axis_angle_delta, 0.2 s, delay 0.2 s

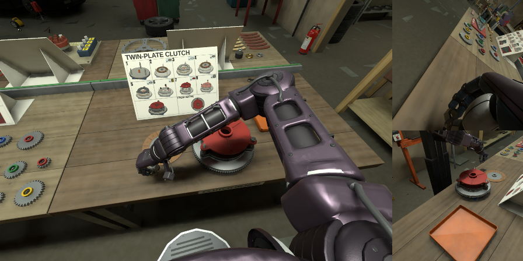R 378 81 929, -1 0 -100, 27 96 0, 10, tips 12 27 104, 20 51 104, 5 49 105, -8 36 47, -18 35 43. Base. Head -13 52. Camera 125 -18 1448, 60 -14 -79, -23 -97 0

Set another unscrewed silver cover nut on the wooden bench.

position: -0.2 1.1 -5.7; rotation: 0.19 -0.94 -0.29 0.4; gripper: 0.0; thumb: 0.1 1.2 -0.4; index: -0.1 -0.6 -0.2; middle: 0.0 -0.4 -0.2; ring: 0.0 0.0 0.0; little: 0.1 -0.1 0.1
base: 0.0 0.0 0.0
